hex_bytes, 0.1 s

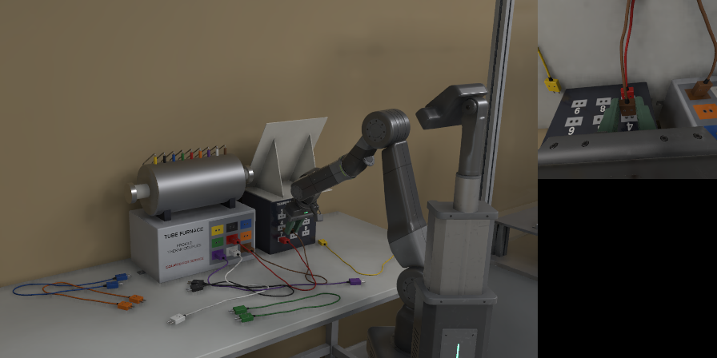R 87 678 1904, -29 87 40, -81 0 -58, 24. Base. Camera 781, 0 25 97, 100 -1 0

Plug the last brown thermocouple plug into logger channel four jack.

7E2801826800800800FFF800800800
